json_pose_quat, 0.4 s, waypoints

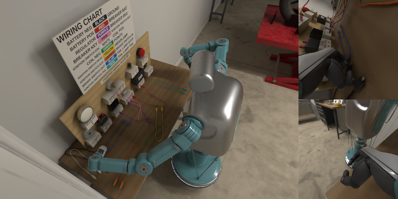R 250 -451 900, -39 -47 -79, -48 84 -26, 10, tips 18 29 107, 17 65 107, 6 43 74. L 582 494 798, 41 9 -91, -23 97 0, 10, tips 17 -29 106, 18 -65 107, 6 -43 74. Base. Camera 15 678 1927, 35 -52 -78, -87 -49 -6
{"right": {"position": [0.250, -0.451, 0.900], "rotation": [0.256, 0.206, -0.924, 0.196], "gripper": 0.010, "thumb": [0.018, 0.029, 0.107], "index": [0.017, 0.065, 0.107], "middle": [0.006, 0.043, 0.074]}, "left": {"position": [0.582, 0.494, 0.798], "rotation": [0.215, -0.113, 0.970, 0.024], "gripper": 0.010, "thumb": [0.017, -0.029, 0.106], "index": [0.018, -0.065, 0.107], "middle": [0.006, -0.043, 0.074]}, "base": [0.000, 0.000, 0.000]}

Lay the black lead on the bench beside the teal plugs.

{"right": {"rotation": [0.256, 0.207, -0.924, 0.195], "index": [0.017, 0.065, 0.108], "middle": [0.006, 0.044, 0.074]}, "left": {"position": [0.581, 0.495, 0.796], "rotation": [0.215, -0.111, 0.970, 0.026], "gripper": 0.002, "thumb": [0.017, -0.034, 0.106], "index": [0.018, -0.059, 0.107], "middle": [0.007, -0.044, 0.075]}}
